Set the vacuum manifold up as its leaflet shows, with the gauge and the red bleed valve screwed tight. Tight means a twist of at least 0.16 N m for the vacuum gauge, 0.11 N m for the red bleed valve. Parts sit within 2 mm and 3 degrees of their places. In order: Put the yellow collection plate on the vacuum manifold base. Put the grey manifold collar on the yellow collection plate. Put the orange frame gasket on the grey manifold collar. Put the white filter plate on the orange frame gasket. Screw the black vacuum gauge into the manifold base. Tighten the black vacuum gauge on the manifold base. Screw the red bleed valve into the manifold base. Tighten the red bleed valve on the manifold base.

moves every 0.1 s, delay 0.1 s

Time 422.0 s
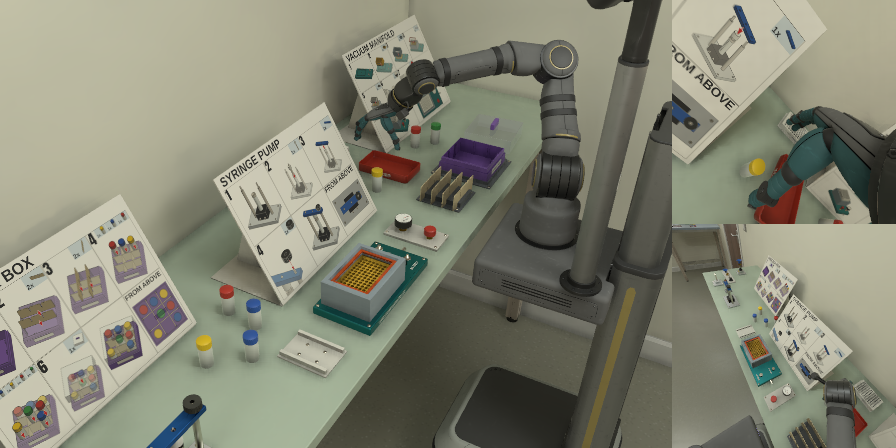C534 R524704642500600499414501551081t513484600i518595601m503596602e624654644

R457523559e458529521
R457523558500502501500e457533519
R457524558e455536516
R457525558501502501500e453540512
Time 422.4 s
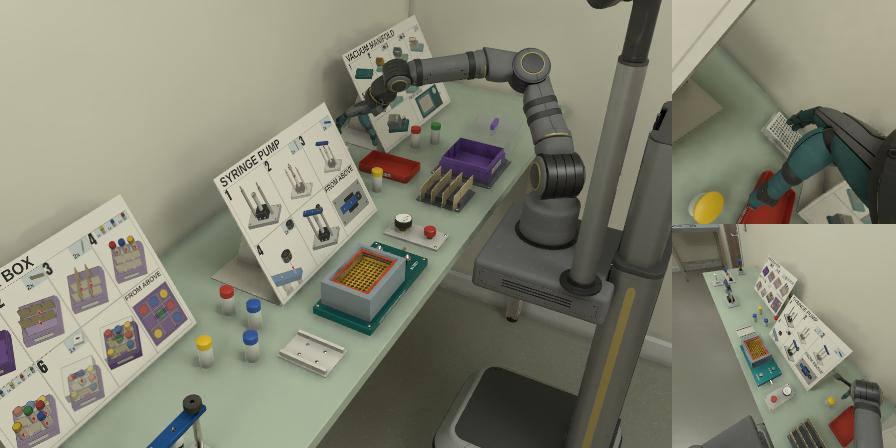C534 R510711663501600499415501553081t513484600i518595601m503596602e612662651

R458526557
R460528554501502501500
R467528546
R474526537
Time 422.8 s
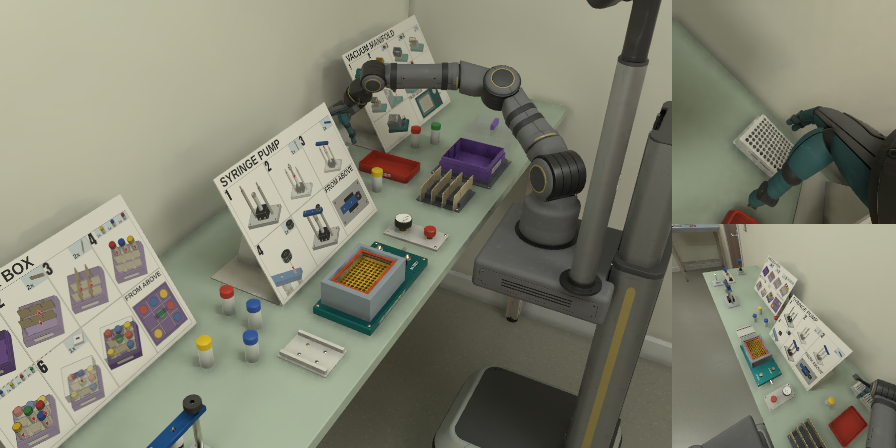C534 R497719681501600499416501554081t513484600i518595601m503596602e597675654

R484518523501501501500
hold
hold
hold
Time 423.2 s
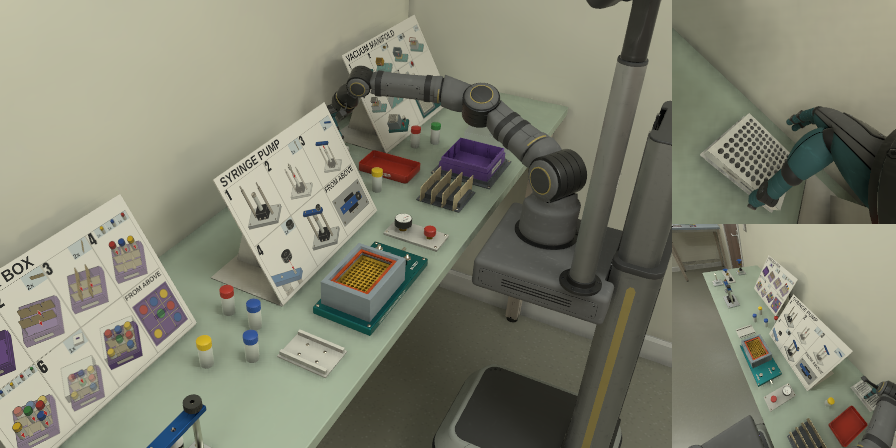C534 R490726690500600499417501555081t513484600i518595601m503596602e588684652

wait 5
R501499500
hold
hold
hold
R501508499
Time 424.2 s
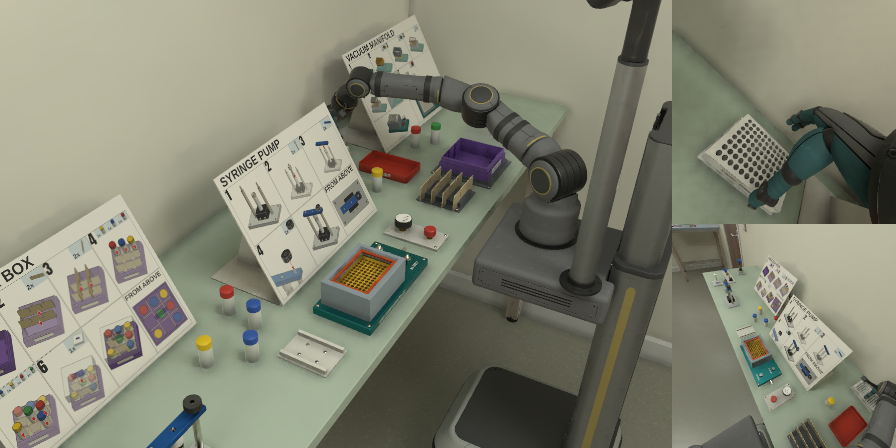C534 R490726690500600500417500555081t513484600i518595601m503596602e588684652

R502516499
R502523499
R502524499
R501523499
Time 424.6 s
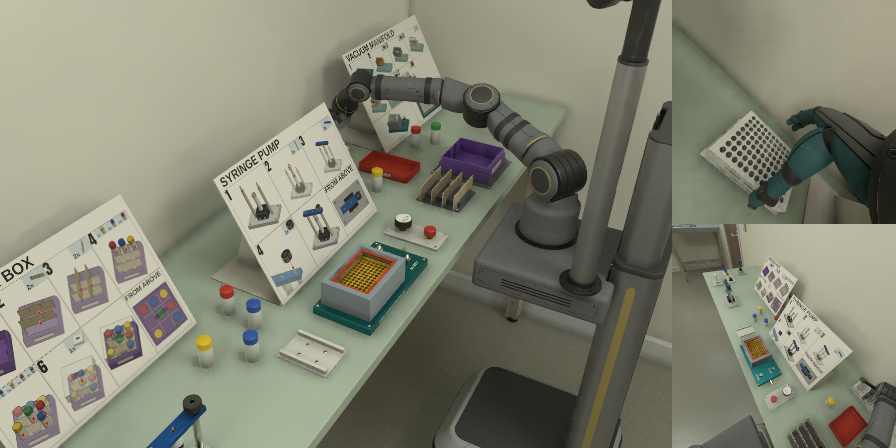C534 R491729690500600500417500555081t513484600i518595601m503596602e588684653

R501519500
R501513500
hold
hold
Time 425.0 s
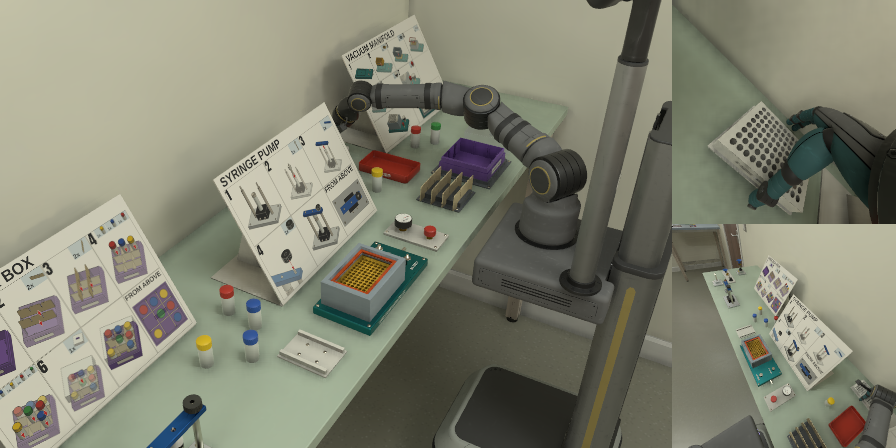C534 R491736690500600500417500555081t513484600i518595601m503596602e589686654

hold
R500500500
hold
Rt500504502i500495503m500496502
Rt500509504i500490504m500491503
Rt500513504i500485504m500487503
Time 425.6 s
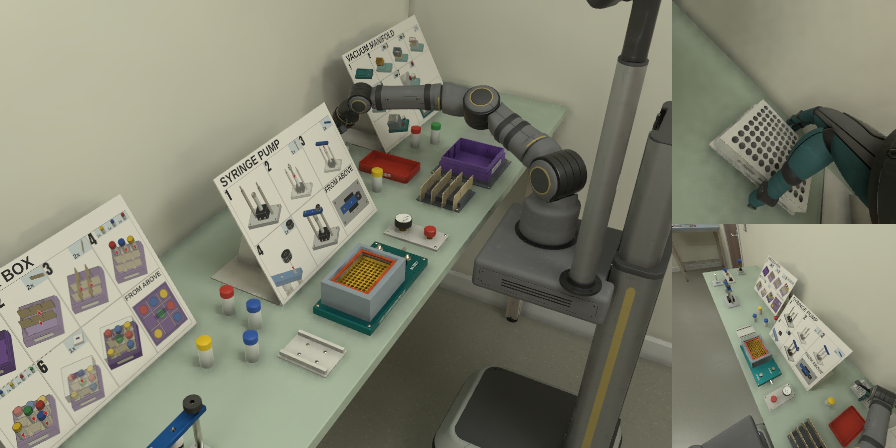C534 R491737690500600500417500555081t513484600i518595601m503596602e589686654

Rt500512502i500488502m500489501
Rt500505501i500495501m500489501
Rt500498500i500498501m500501500
Rt500504501i500495501m500501500
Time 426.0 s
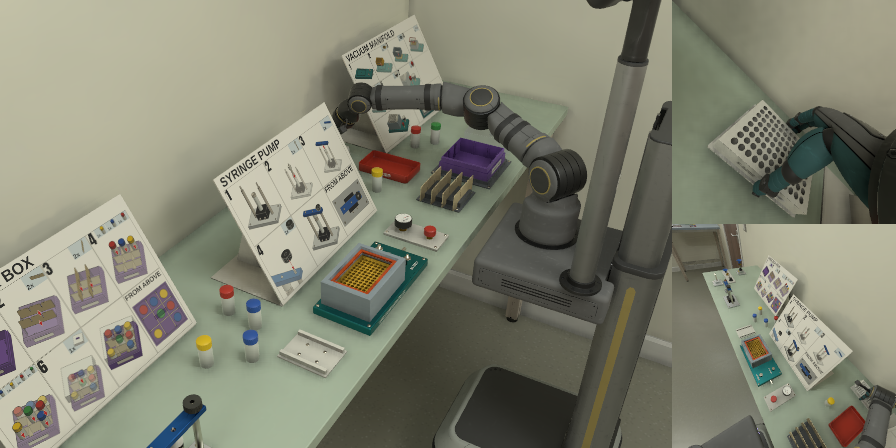C534 R491737690500600500417500555078t513493604i518583605m503583605e589686654

Rt500511502i500492501m500499500
Rm500497500
Rt501514503i500488501m500493500
R500497500m500493500
R500488500e499500500
